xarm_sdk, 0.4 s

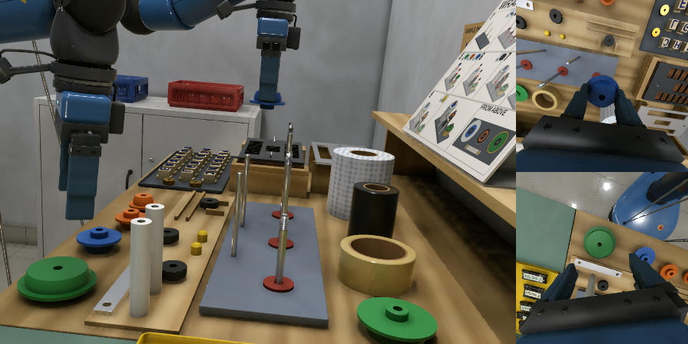R 285 -319 122, -7 -2 -100, -49 87 2, 94. L 490 9 234, -1 0 -100, 0 100 0, 48. Base. Camera 525 -860 303, -5 97 -24, 99 7 8
right.set_servo_cartesian([285.3, -319.1, 122.0, 178.8, -4.2, -150.8])
right.set_gripper_position(850)
left.set_servo_cartesian([490.0, 8.6, 234.2, 179.9, -0.4, 179.9])
left.set_gripper_position(433)
base.move(0.0, 0.0, 0.0)

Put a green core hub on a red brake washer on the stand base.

right.set_servo_cartesian([273.7, -328.1, 77.0, 179.2, -5.0, -166.0])
left.set_servo_cartesian([524.7, -4.1, 232.5, 180.1, -0.1, 179.9])
left.set_gripper_position(346)
base.move(-0.1, -0.2, 0.0)
